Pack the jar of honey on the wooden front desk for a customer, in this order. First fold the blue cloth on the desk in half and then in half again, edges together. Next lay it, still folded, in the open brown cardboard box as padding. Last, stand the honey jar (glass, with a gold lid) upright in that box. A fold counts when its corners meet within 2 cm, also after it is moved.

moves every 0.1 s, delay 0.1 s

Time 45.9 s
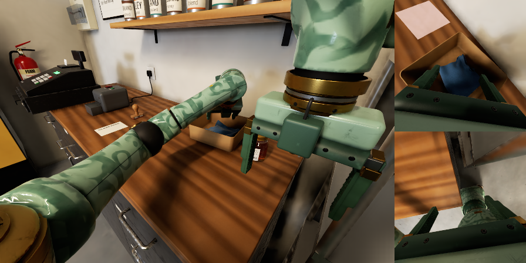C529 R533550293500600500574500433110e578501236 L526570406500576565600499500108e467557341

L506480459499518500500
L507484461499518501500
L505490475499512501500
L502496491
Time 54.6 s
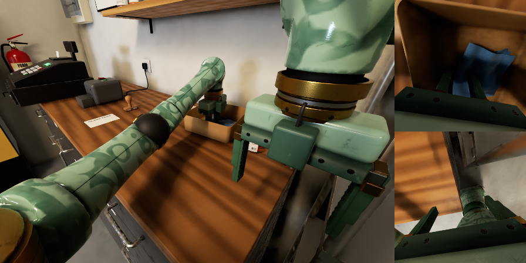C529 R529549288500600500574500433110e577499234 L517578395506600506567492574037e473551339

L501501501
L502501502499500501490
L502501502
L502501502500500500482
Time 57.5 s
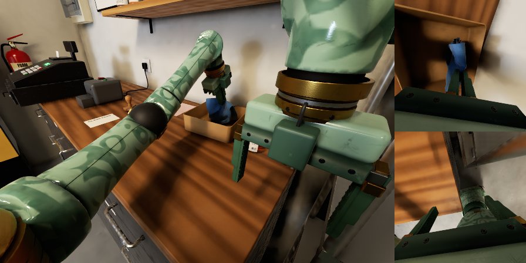C529 R529549288500600500574500433110e577499234 L527553406531588535559453566007e472544339

L507488508504499497500
L503495504
L501498501
hold
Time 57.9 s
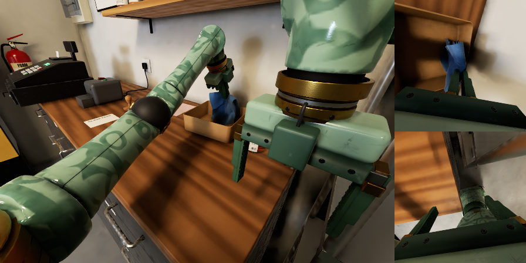C529 R529549288500600500574500433110e577499234 L530549409534585539557448564007e474540338

hold
hold
hold
hold
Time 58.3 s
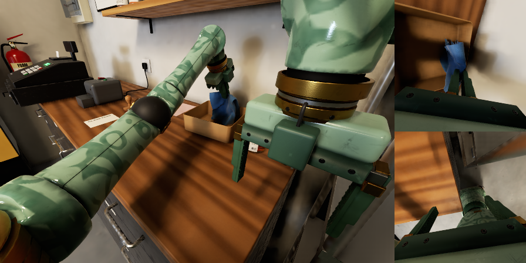C529 R529549288500600500574500433110e577499234 L530549409534585539557448564007e474540338

hold
hold
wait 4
L504491499501500499500
L509484498503500497500
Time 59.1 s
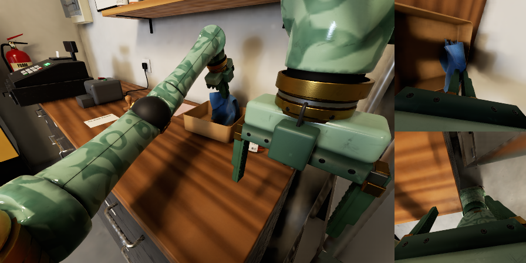C529 R529549288500600500574500433110e577499234 L530549409534585539557448564007e474540338

L515487496504500497500
L518495496503500497500
L515502496
L510506497501501499500
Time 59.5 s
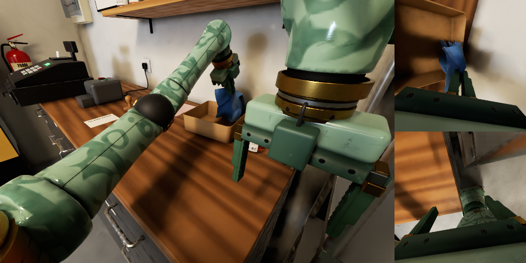C529 R529549288500600500574500433110e577499234 L536544408538582543554443562007e477538337

L504504498
hold
hold
hold
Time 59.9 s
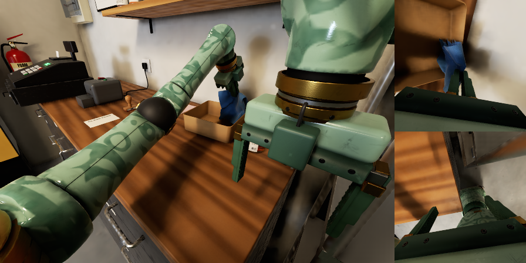C529 R529549288500600500574500433110e577499234 L538546407539582543555442561007e478540337

hold
hold
hold
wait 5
L500507500
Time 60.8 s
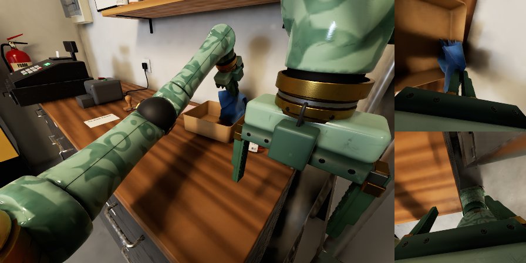C529 R529549288500600500574500433110e577499234 L538546407539582543555442561007e478540337

L499514501
L495513504
L492507506
L491503506
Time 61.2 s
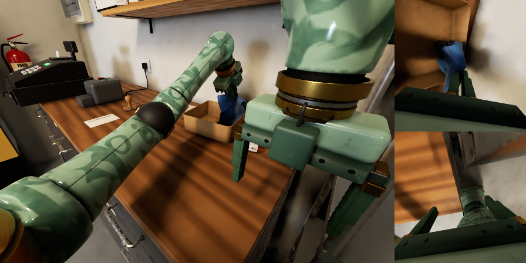C529 R529549288500600500574500433110e577499234 L538551408539582543555442561007e476544338

L490502506
L489503507
L489502507499499501500
L490501506
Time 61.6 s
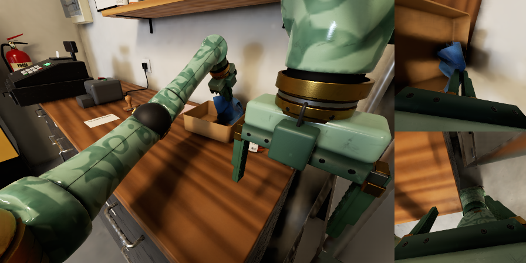C529 R529549288500600500574500433110e577499234 L533552412539582543555442561007e474544339

L491501505499500501500
L494501503
hold
hold
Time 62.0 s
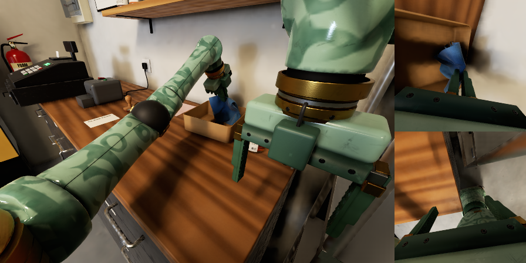C529 R529549288500600500574500433110e577499234 L530553414538583542555444562007e474542339

hold
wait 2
L500482499505495496500
L501465499511491492500
L502460500512491491500
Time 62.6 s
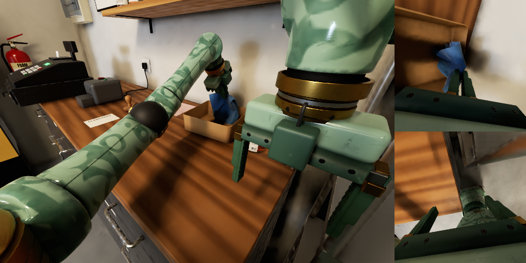C529 R529549288500600500574500433110e577499234 L530548414538579548549438561007e472543339

L504461503512493491500
L507463509514496490500
L510467514515499490500
L514479521513500491500
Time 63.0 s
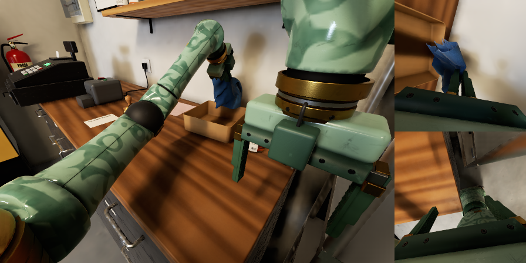C529 R529549288500600500574500433110e577499234 L532532417544561566534421551007e470543340

L518492526511500493500
L515501522509500495500
L509505513506500497500
L503504506
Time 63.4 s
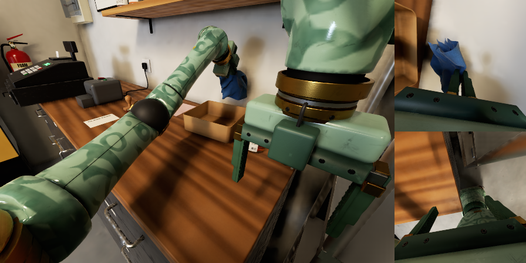C529 R529549288500600500574500433110e577499234 L539529426549547573526412539007e473542339

hold
hold
L500500499
hold
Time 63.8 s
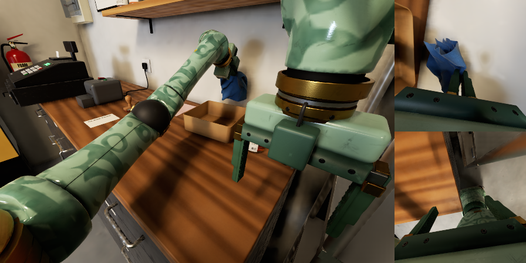C529 R529549288500600500574500433110e577499234 L539529427549546574526411538007e474542338

hold
hold
hold
hold
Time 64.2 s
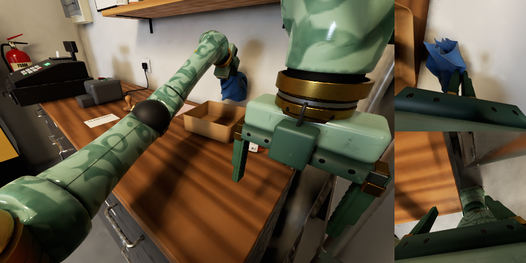C529 R529549288500600500574500433110e577499234 L539530427549546574526411538007e474542338

hold
L499511498
L498523497
L497527497
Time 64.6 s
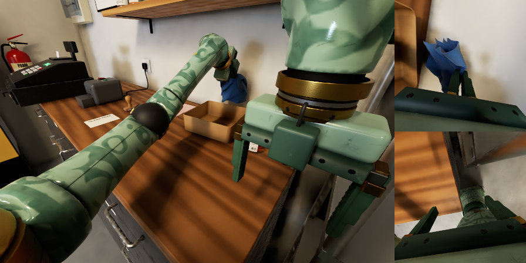C529 R529549288500600500574500433110e577499234 L539533427549546574526411538007e473544339

L496526495
L494526491498500501500
L493525489497500502500
L491523487496500502500e483513501
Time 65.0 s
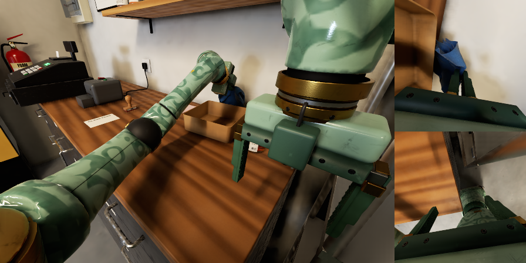C529 R529549288500600500574500433110e577499234 L537545424548548573527412539007e467554340

L490522485495500503500
L488520483494501504500
L488518481493501505500
L488514481490500506500
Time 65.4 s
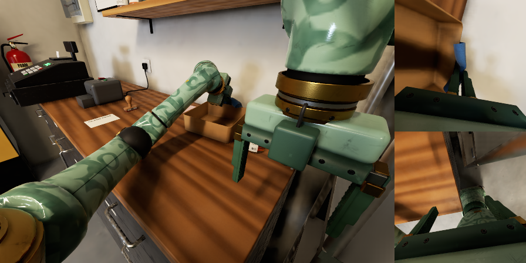C529 R529549288500600500574500433110e577499234 L533555418546555569531417546007e460561340

L488511482488500508500
L488508483487500509500
L488507483487500508500
L492505487491500506500
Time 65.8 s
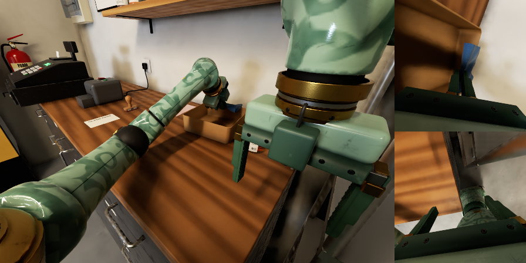C529 R529549288500600500574500433110e577499234 L528560410539572558540430559007e458560340

L495502493495500503500
hold
hold
hold
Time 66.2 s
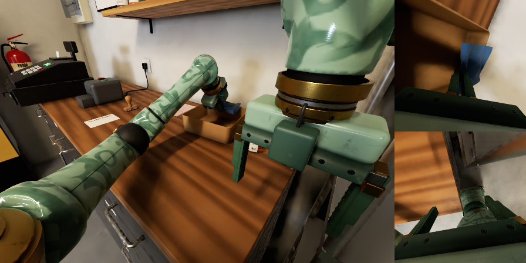C529 R529549288500600500574500433110e577499234 L526562407536577553543436564007e458558340

hold
hold
hold
L500500499
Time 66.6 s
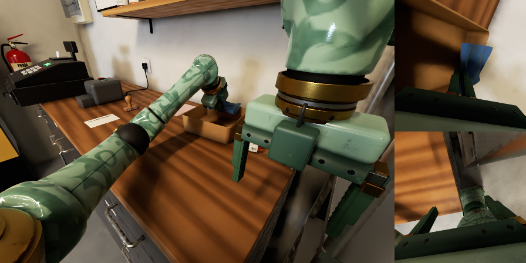C529 R529549288500600500574500433110e577499234 L526562408536577553543436564007e458558340

hold
hold
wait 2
L497506494493500505500
L494513489485500511500
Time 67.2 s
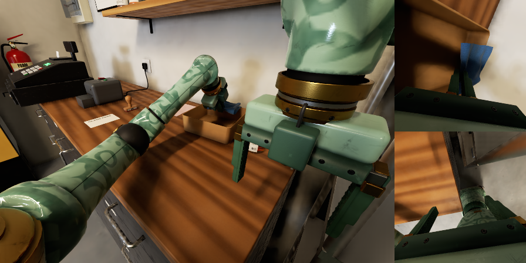C529 R529549288500600500574500433110e577499234 L526562407536577553543436564007e458559340

L493514487483500512500
L492513487485499510500
L491513487487499509500
L492512487488500508500
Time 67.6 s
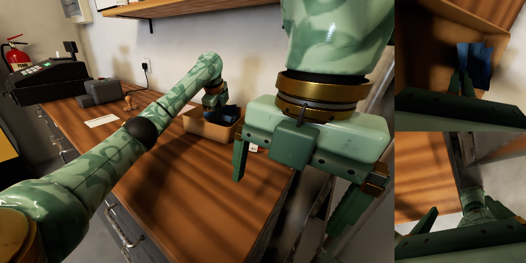C529 R529549288500600500574500433110e577499234 L523568403523591534551459576007e465553340

L492510488490500507500
L493509489492500506500
L493508490493500505500
L494506490493500504500
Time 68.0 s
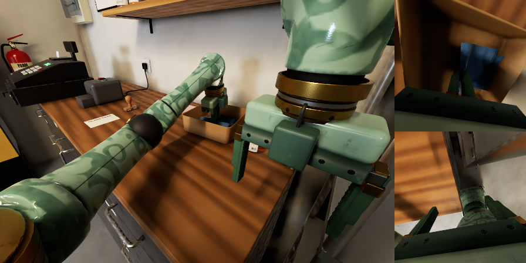C529 R529549288500600500574500433110e577499234 L520573398512597519554477581007e468552340

L495504493495500503500
hold
L499500498
hold
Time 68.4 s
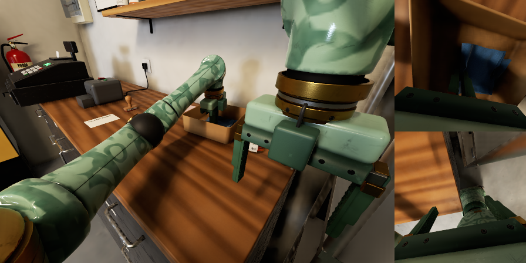C529 R529549288500600500574500433110e577499234 L518576395508599512555485582007e469551340

hold
hold
L503498504503502498500
L506497507506503496500
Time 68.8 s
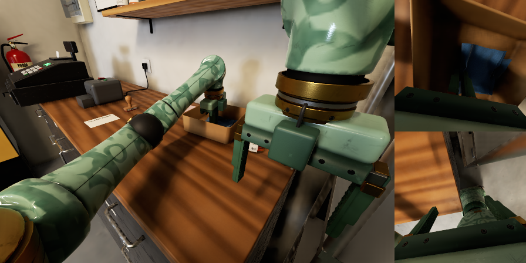C529 R529549288500600500574500433110e577499234 L518576395508599513555485582007e469551340

L506498507506503496500
L505499507503503497500
L505499507501503499500
L505499506501502500500
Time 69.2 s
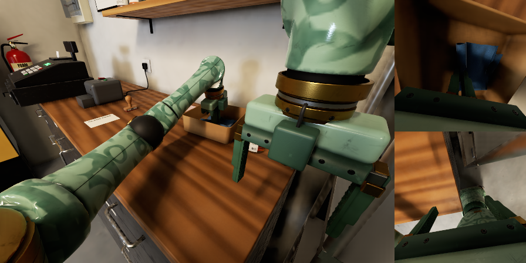C529 R529549288500600500574500433110e578499234 L521575398514597518558477578007e469553340

L504500503
L501500501500501500500
hold
hold
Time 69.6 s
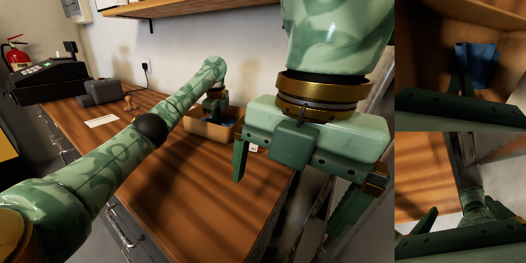C529 R529549288500600500574500433110e577499234 L522575400514597518560477577007e472551339

L501499501501505499500
L503500503502510498500
L504501504502512498500
L504500503502512498500
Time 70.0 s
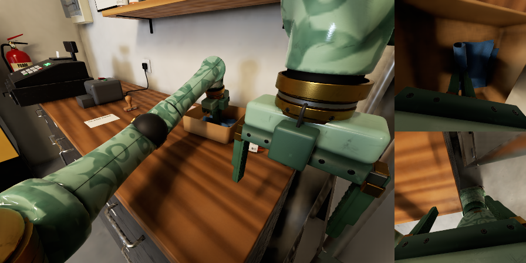C529 R529549288500600500574500433110e577499234 L523575401518597518567474570007e471551339

L505499503502512498500
L504500503502511498500
L502500501501507499500
L500500500
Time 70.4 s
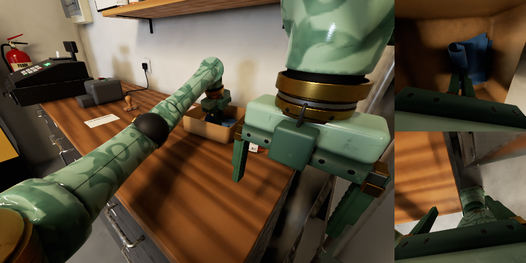C529 R529549288500600500574500433110e577499234 L525576402523596517577471557007e472551339

hold
hold
L496500495498490502500
L493501491496482504513
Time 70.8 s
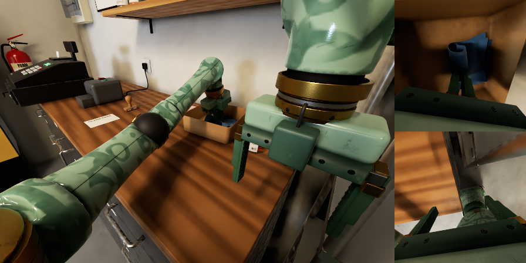C529 R529549288500600500574500433110e577499234 L525576402523596517576472558007e472550339

L493501491497487504500
L495500493499496502524
L496498494
L496496494
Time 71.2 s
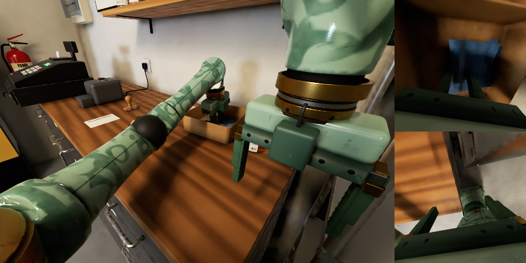C529 R529549288500600500574500433110e577499234 L522576399516597517567477570034e471552339

L496489495501500499500
L498484496501500498500
L499488497
L499495499
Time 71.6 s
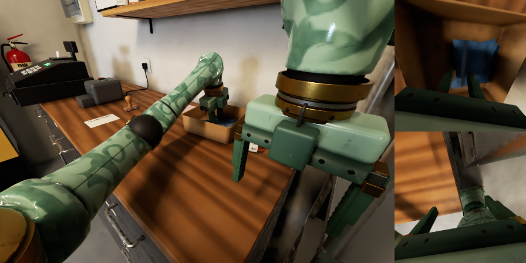C529 R529549288500600500574500433110e577499234 L521572397518597518567475570034e468552340

hold
hold
R499499499 L500498499
R499493498501500499500e497493497 L500492498501500500500e498493499
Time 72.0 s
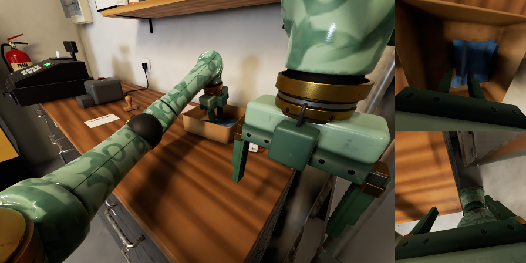C529 R529549288500600500574500433110e577499234 L521571397518597518567475570034e468552340

R498484498e495484494 L499483498e499482496
R498477498e493478493 L498475498e502474492
R499477498e493478493 L499474498e505472491
R500480500e494480494 L500479500e507475491
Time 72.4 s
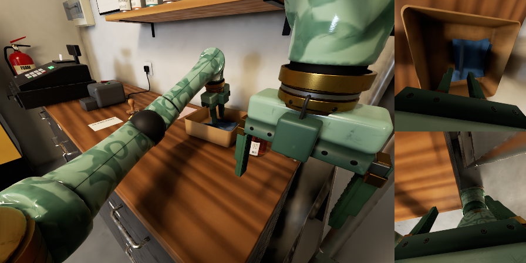C529 R531547290501600501574500433110e578499235 L523569399518597519567474570034e471551341

R501485501e496484497 L501487501e508479491
R501493501e499491499 L501496500e507488492
R501499500500500501500e500497500 Le504498497
Re501501500 L501502500
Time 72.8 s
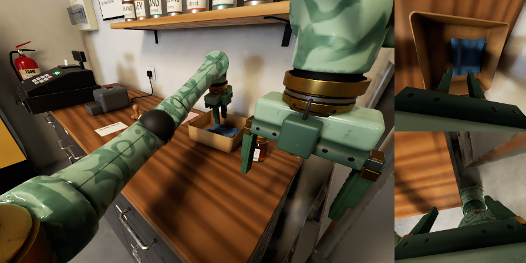C529 R534550293501600501574500433110e578500236 L526572402518597518567474570034e476549340

R500499500500500500500 L501500501
hold
R499498499 L499497499500500500466
L498499506506506507500
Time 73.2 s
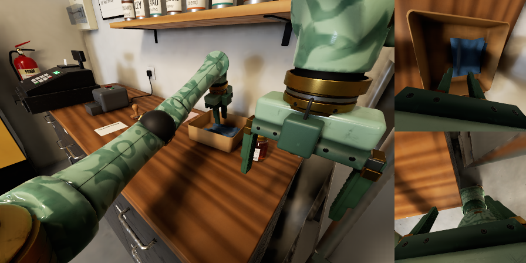C529 R533549293500600500574500433110e578499236 L526572402518597519567474570034e477549339

L497501514514515515500
L496502518519519519500
L496501519520519520500
L496503519519519520500
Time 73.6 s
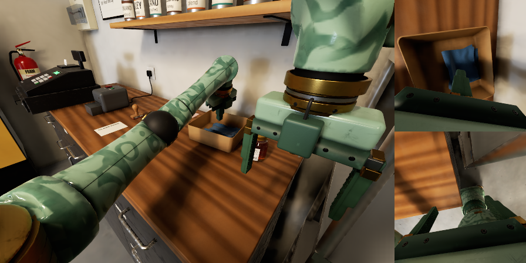C529 R533550293500600500574500433110e578499236 L524573408502593537585479548000e478549339

L496505520519519520500
L494510523517517517500
L493515526514514514500
L492517527512512512500
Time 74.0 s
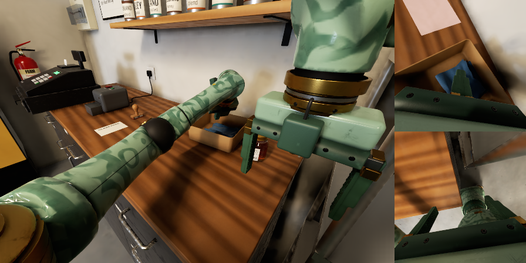C529 R533550293500600501574500433110e578499236 L522576418490579561598496520000e476554339

L492518526511511511500
L495513517508507507500
L498507507
L499502501
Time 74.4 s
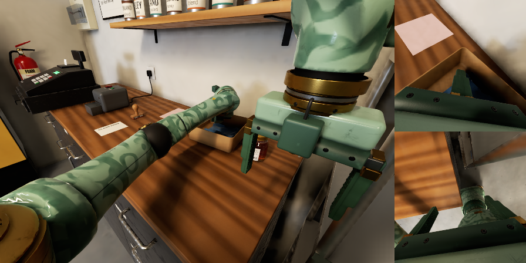C529 R533550293500600500574500433110e578499236 L520583427489568572599508507000e474558339

hold
hold
L499506504
L498512507
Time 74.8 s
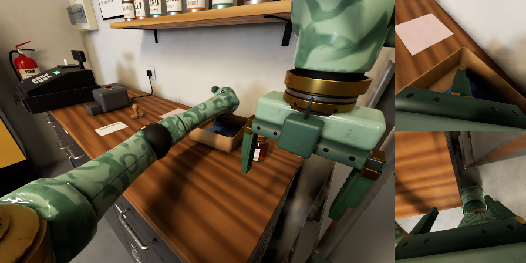C529 R533550293500600501574500433110e578499236 L520584428489568573599508507000e474558339

L499512506
L499509503
L500505500
L500502500
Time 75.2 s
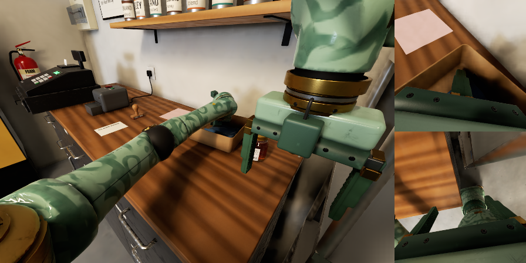C529 R533550293500600500574500433110e578499236 L519589430489568572599508507000e475559339

hold
hold
L501501501
L503501502
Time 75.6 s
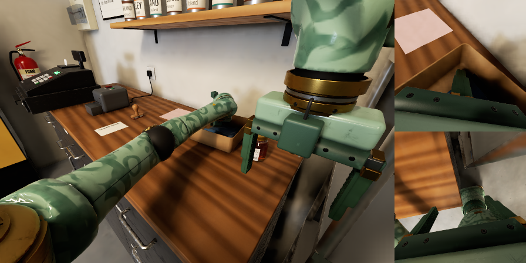C529 R533550293500600501574500433110e578499236 L520589431489568573599508508000e476559339

L505500502
L505500503
L504500503
L504500502
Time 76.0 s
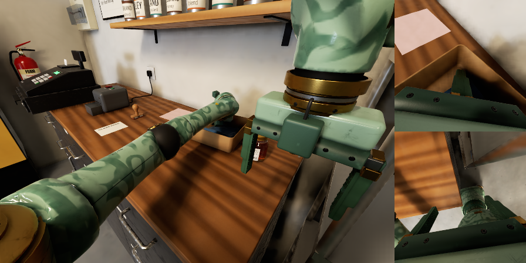C529 R533550293500600501574500433110e578499236 L522589432489568573599508508000e480557338

L503500502
L502499500
L500492499
L500485497
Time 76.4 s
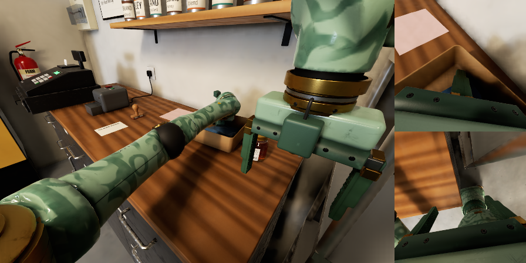C529 R533550293500600500574500433110e578499236 L523589432489568572599508508000e483556337

L503482489500502498500
L505484480499505497540
L504487476499506497540
L505488474499506497540e474507506
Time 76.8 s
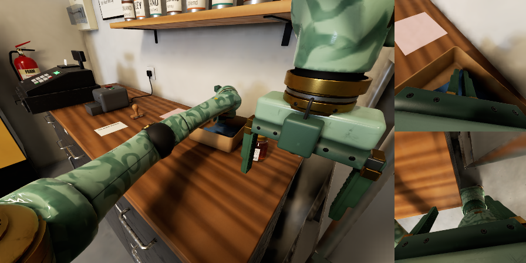C529 R533549293500600501574500433110e578499236 L524582426495569573600505503024e476557339

L506489474499506496517
L505491475499506496500
L502494484499504498500
hold
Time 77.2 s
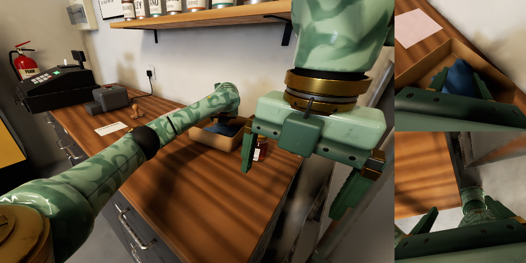C529 R533549293500600500574500433110e578499236 L526578416505569572600500494056e465560341

hold
hold
L497502510500497501460
L493506520501494503460
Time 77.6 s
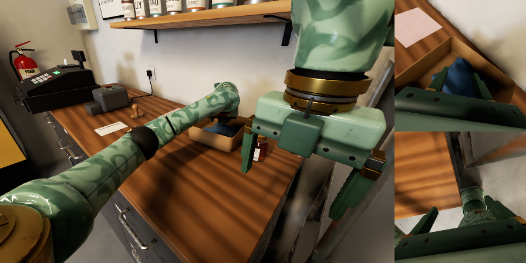C529 R533549293500600501574500433110e578499236 L526578416504570572600500494051e464561341

L492508523501492504464
L492508523501492505500
L493508520501495504500
L494510516501496502500
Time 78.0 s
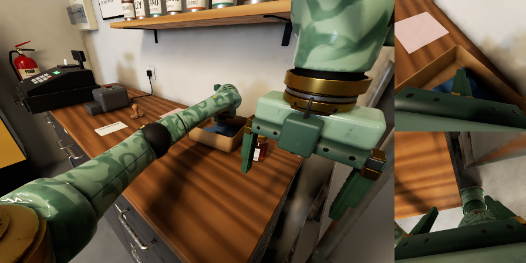C529 R533549293500600501574500433110e578499236 L523582426492569572600507505000e473557339

L496512512501498501500
L498512509
L498510506
L499508503
